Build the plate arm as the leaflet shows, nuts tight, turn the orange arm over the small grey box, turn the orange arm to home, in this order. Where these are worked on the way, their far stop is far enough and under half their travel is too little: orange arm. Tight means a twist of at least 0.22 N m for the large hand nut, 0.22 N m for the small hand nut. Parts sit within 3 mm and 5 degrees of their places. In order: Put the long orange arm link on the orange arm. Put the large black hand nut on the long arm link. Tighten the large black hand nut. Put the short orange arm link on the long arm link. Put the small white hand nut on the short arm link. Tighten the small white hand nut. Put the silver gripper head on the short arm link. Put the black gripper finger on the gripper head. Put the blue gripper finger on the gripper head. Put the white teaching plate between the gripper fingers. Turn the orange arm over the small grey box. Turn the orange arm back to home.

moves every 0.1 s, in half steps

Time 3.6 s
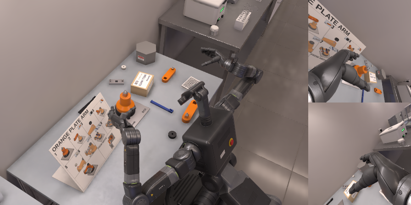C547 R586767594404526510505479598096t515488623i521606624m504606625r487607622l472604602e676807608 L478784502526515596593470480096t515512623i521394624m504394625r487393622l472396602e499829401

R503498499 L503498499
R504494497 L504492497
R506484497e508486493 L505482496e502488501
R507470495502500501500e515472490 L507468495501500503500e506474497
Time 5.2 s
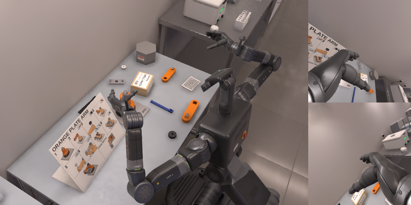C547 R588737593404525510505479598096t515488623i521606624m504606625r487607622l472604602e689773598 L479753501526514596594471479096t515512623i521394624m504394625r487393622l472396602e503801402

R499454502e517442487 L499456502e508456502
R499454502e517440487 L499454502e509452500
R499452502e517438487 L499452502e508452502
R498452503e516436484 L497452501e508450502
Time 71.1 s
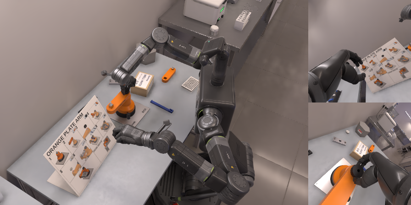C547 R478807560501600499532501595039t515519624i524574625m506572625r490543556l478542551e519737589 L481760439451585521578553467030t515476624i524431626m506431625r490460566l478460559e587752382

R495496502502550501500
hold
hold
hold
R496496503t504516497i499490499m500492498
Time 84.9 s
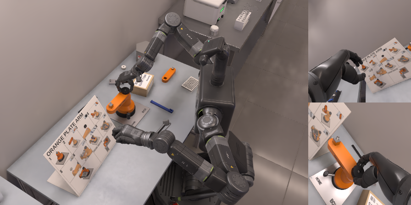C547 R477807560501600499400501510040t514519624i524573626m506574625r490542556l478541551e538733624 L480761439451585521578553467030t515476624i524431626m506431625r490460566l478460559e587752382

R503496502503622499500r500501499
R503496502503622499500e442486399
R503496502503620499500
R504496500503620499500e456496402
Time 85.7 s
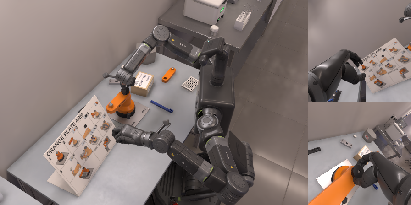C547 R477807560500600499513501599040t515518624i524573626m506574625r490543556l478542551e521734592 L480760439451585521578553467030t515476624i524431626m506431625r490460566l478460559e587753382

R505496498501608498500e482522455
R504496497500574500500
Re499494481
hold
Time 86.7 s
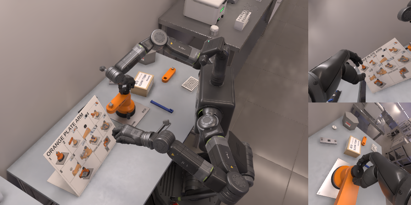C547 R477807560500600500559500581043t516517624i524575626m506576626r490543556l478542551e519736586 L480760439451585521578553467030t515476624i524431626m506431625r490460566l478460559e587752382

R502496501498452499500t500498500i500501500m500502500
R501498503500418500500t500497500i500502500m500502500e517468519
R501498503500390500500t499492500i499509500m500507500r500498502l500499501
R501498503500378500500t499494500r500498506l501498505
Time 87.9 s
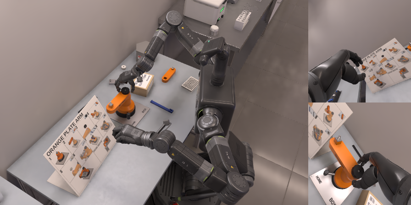C547 R477806560500600500400500498059t515509624i524584626m506583626r490541565l478540558e539729622 L481760440451585521578553467030t515476624i524431626m506431625r490460566l478460559e587752382

R500498504498402499500r500499501l500500501
R498500503498414499500
R496500503497422501500
R496500503497426501500e503564531
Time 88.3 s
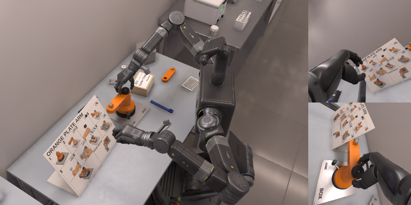C547 R477806560500600500418500443059t515510624i524584626m506583626r490540566l478540559e545735631 L481760439451585521578553467030t515476624i524431626m506431625r490460566l478460559e587752382

R498500503499428502500e494592531
R500500504500422500500e486608524 Le500500500
R500500504500414500500
R501500503498404499500
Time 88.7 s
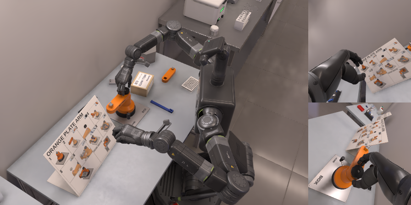C547 R477806560501600500458501409059t515510624i524584626m506583626r490540566l478540559e543752635 L481760440451585521578553467030t515476624i524431626m506431625r490460566l478460559e587752382

R500500500500394500500
R500500500499384502500
R500500500499378502500e430522424
R499498502500376500500
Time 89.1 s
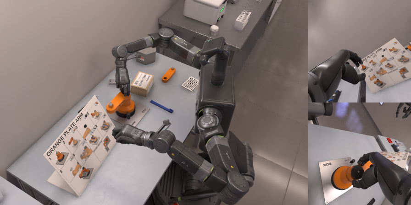C547 R477807560500600499532499405059t515510624i524584626m506583626r490540566l478540559e532760626 L480760439451585521578553467030t515476624i524431626m506431625r490460566l478460559e587752382

R499498502500374500500
R500500500500374500500e433494387
R502500501502374501500e448480393
R501496503503388502500e463462406
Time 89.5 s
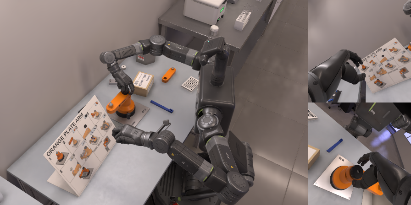C547 R477807560500600498591499459059t515510624i524584626m506583626r490540566l478540559e520759606 L480761439451585521578553467030t515476624i524431626m506431625r490460566l478460559e587752382

R503498504504428500500
R500496504
hold
hold
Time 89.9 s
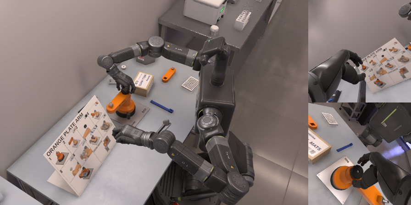C547 R477806560501600499598499480059t515510624i524584626m506583626r490540566l478540559e517757599 L480760440451585521578553467030t515476624i524431626m506431625r490460566l478460559e587752382

hold
hold
R502498501500502500500t500504500i500497500m500496500
R502498501499504502500t500505500i500496500m500495500
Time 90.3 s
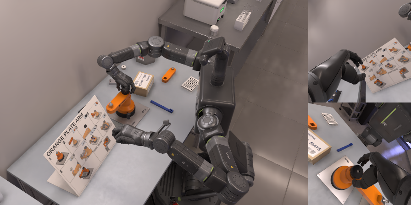C547 R477806560501600500598499479055t515512624i524582626m506581626r490540566l478540559e517756599 L480760439451585521578553467030t515476624i524431626m506431625r490460566l478460559e587752382

R503500504499506502500t500505500i500496500m500494500
R501500503500508500500t500504500i500495500m500494500
R501498503500510500500t500504500i500494500m500494500
R502498501500520500500t500504500i500494500m500494500
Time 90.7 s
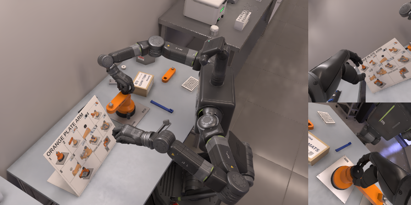C547 R477807560500600500596500473044t515516625i524576626m506575626r490540566l478540559e517757600 L480760439451585521578553467030t515476624i524431626m506431625r490460566l478460559e587752382

R502498501500554500500t500499500i500493500m500499500e518498542
R501500503500592500500t500505499i500497499m500497498
R501498503500618500500t501515497i499494498m500493497r500500498l501500498e548496598
R501498503500624500500t502523495i498490497m500489496r500500497
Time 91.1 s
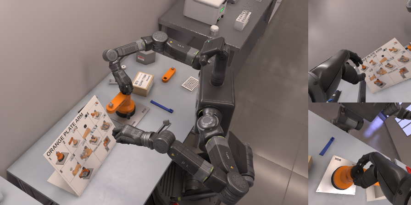C547 R477807560500600501564500423041t514518624i524574625m506574625r490540565l479540558e523757612 L480760439451585521578553467030t515476624i524431626m506431625r490460566l478460559e587752382

R501496503499624502500t503523495i498489498m500488497r500500497l501500497e568482600
R501496503499624502500i498488498m500487497r500500497
R501496503499620502500r500500497l501500498e575466579 Le502496501
R501498503497618501500m499487496r500500497l500500498
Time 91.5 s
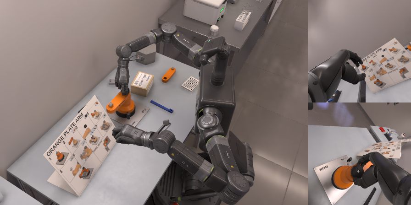C547 R477807560501600501489501401041t515518624i524573625m507574625r490540561l479540555e536753629 L480760439451585521578553467030t515476624i524431626m506431625r490460566l478460559e587752382

R501496503497606501500t503523495r500500497l500500498e557448541
R502496501499594502500e543428517
R502496501499584502500r500501497l500501498e529412493
R503496502499578502500
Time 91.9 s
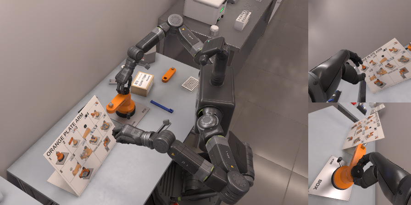C547 R477807560500600500434500425041t515518624i524573625m506573625r490541558l479540553e544740633 L480760439451585521578553467030t515476624i524431626m506431625r490460566l478460559e587752382

R503496502500572500500
R503496502501570498500r500501499l500501499e499458477
R503498502503572499500e490496490
R503498502502582501500e476528493
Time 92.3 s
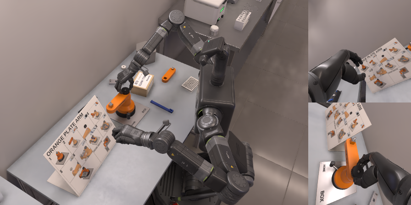C547 R477807560501600500409501458040t514518624i523574626m506574625r490542557l478541551e545732629 L480760439451585521578553467030t515476624i524431626m506431625r490460566l478460559e587752382

R503496502502596501500t504522495r499501499
R502496501502610501500
R502496501502618501500
R503496502502594501500t507522495
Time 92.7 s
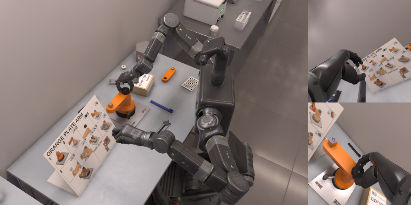C547 R477807559500600499405500532040t509519624i525573626m507576626r490542556l478542551e536732621 L480761439451585521578553467030t515476624i524431626m506431625r490460566l478460559e587752382

R504496505502554501500
R505496507503520499500t513521495m499483495r500501500
hold
Rt513522495i497488497m499486495
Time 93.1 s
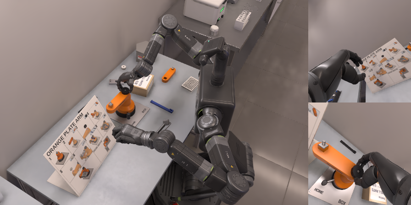C547 R477807560500600499411500545040t511519624i525574626m506574626r490543556l478542551e533732616 L480760440451585521578553466030t515476624i524431626m506431625r490460566l478460559e587752382

R502498501t508516497i498491498m499490497
R502498501500500500500t502504500i499497500m500497500
R501498503500498500500t499499500i500501500m501501500
R501500503500496500500t500499500i500501500m501502500
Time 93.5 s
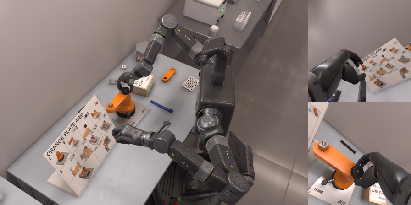C547 R477807560500600500410500544043t510517624i525575626m506575626r490543556l478542551e533732617 L480760439451585521578553467030t515476624i524431626m506431625r490460566l478460559e587752382

R501500503500488500500t500499500i500502500m500502500
R501500503500460500500t500498500i500502500m500502500e520504530
R501498503500438500500t501494500i500506500m500506500r500499501l500499501
R501498503500448500500t503493500i500508499m500508499r500498504
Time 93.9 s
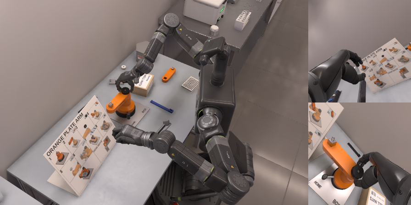C547 R477807560500600500402500518052t511513624i525580626m506580626r490542557l478541552e536733621 L481760439451585521578553467030t515476624i524431626m506431625r490460566l478460559e587752382

Rt503495500m500506499r500499504l501498505
Rt503498501i499502500m500502500r500499503l501499504
Rt502499500r500498504
Rt501502500i499499500r500499505l500500504
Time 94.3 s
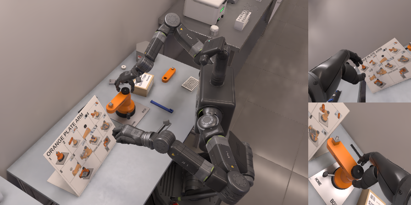C547 R477807560500600500401500513059t514510624i524584625m506584626r490540562l478540556e538734624 L480760439451585521578553467030t515476624i524431626m506431625r490460566l478460559e587752382

Rt501505500i500495500m500495500
Rt500505500i500495500
Rt500505500i500495500m500495500r500500501
Rt500504500i500495500m500495500
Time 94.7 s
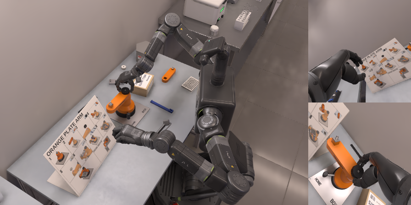C547 R477807560500600500401500513048t515516624i524578625m506579626r490540566l478539559e538734624 L481760439451585521578553467030t515476624i524431626m506431625r490460566l478460559e587752382

Rt500504500i500495500m500495500
Rt500504500i500495500m500495500
Rt500501500i500499500m500499500
Rt501511498i499495499m500495498r500500499l501500499
Rt502521495i499490498m500490496r500500497l501500497
Rt502527493i499487497m499487496
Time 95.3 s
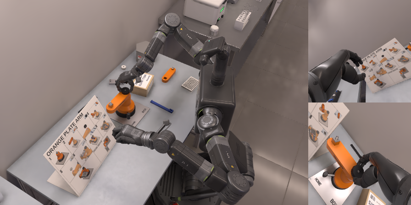C547 R477807560500600500401500513041t515519624i524575625m506575625r490540565l479539558e538734624 L480760439451585521578553467030t515476624i524431626m506431625r490460566l478460559e587752382

R501498503500508500500r500500497l501500497
R501498503500522500500t502527493i498486497m500485496r500500497
R501498503500534500500m500485496l500500498
R500498504500540500500r500500497l500500498e480488466
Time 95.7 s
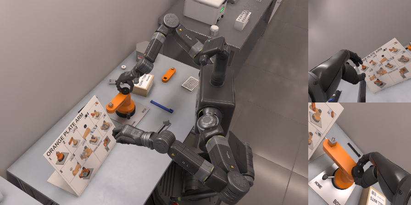C547 R477807560500600500404500527040t511520624i524574625m507576625r490540561l479540555e536733621 L480760439451585521578553467030t515476624i524431626m506431625r490460566l478460559e587752382

R502498505500544500500t507527493l500500498
R502498508500548500500t510527493r500501497l500501498
R502498508501550498500t513527493m498483495l500501498
R503498504500550500500
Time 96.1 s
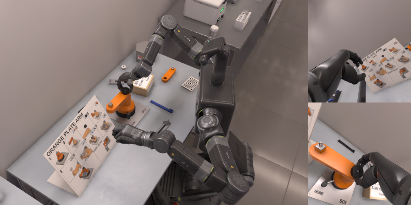C547 R477807560500600500416500554038t508520624i525573625m507573625r490541557l478541552e532732615 L481760440451585521578553466030t515476624i524431626m506431625r490460566l478460559e587752382

R500498500500538500500t514527493i497487497m499487496r500501499l500501499e480492461
R501498498500522500500
Rt519527493i497486497r500501499
hold
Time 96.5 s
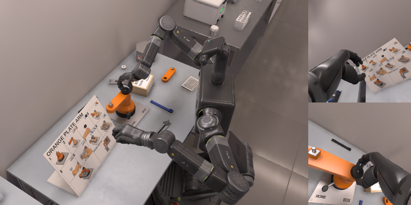C547 R477807560500600500423500564037t506521623i525573625m507573625r490541557l478541551e530731611 L480760439451585521578553466030t515476624i524431626m506431625r490460566l478460559e587752382

Rt521527493r499501499
Rt514520496i497490498m499491497
Rt504506500i499497500m500497500r501500500
R500496500t500499500i500501500m500501500r501499500
Rt500499500i500501500m500501500
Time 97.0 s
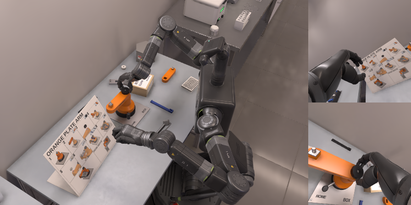C547 R477807560500600500423500564040t505520623i525574625m507575626r491542556l478541551e530731611 L480760439451585521578553467030t515476624i524431626m506431625r490460566l478460559e587752382

Rt501498500i500502500m500501500
Rt501498500i500502500m500502500
Rt503493500i500506500m500505500r500500502l500499501
Rt506489501i499510500m500511500r499499506l500499504
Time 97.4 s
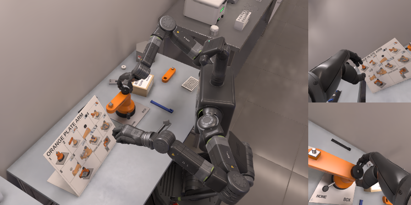C547 R477806560500600500424500565047t506516623i525578625m507578626r491541557l478541551e530731611 L481760439451585521578553467030t515476624i524431626m506431625r490460566l478460559e587752382

Rt507492501i499507500m500508500r499499504l500499503
Rt506496501r500500503l501499505
Ri499501500m500500499r500500502l501499504
Rt502500500l501499504
